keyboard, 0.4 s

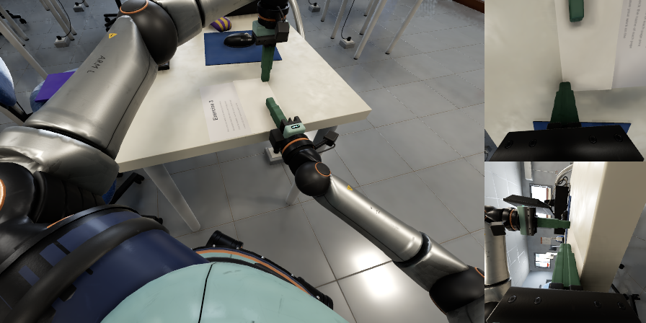R 72 329 402, -28 1 96, 0 100 -1, 0. L 67 330 523, 0 100 0, -97 0 -25, 0. Camera 1083, 0 83 56, 100 0 0

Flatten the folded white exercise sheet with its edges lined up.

L> a1 w3
